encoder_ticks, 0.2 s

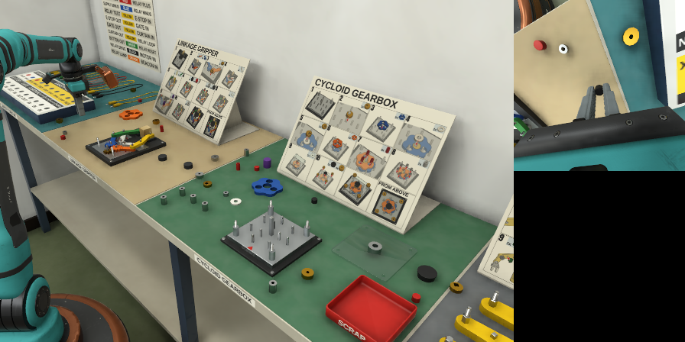R joints -28 8 97 0 75 57, 656 311 903, 1 0 -100, 49 87 0, 15. Base. Camera -370 -927 1498, 77 39 -50, 45 -89 0
1733,2136,3149,2045,2902,2697,15,0,0,2048

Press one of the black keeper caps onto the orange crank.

1741,2124,3141,2044,2923,2700,0,0,0,2048
